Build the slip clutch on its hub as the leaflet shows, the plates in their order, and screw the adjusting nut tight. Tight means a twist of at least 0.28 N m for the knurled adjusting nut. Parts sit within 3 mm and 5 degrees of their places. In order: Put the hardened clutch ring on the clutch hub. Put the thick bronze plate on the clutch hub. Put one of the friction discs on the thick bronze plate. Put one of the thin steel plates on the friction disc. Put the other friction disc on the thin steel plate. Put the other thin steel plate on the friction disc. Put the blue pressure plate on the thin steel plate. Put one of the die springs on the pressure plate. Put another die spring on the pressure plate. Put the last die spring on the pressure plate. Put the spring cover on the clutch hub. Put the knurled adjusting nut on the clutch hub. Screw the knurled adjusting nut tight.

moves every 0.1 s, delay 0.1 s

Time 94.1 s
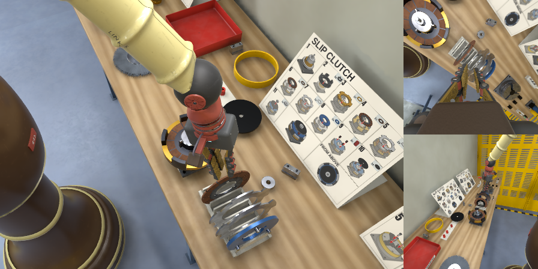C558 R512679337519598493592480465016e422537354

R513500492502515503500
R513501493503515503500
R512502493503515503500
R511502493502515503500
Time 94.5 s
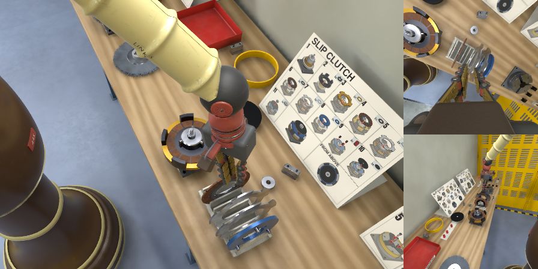C558 R519680333511599493581487443016e429544352

R509502494502514503500
R507503495502514503500
R505504496502515503500
R504506497502515503500
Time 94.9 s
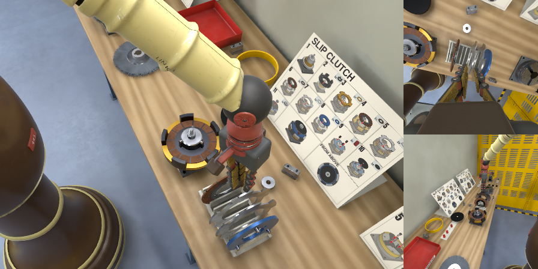C558 R522682331504600495567493426016e434551350

R503508497503515503500
R501511497503514503500
R501510497502512502500
R500508498501510502500
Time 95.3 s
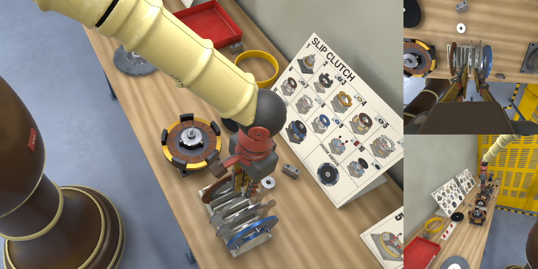C558 R524687329499600498551499414016e438558347

R499505500501507501500
R498503501501505501500
hold
hold
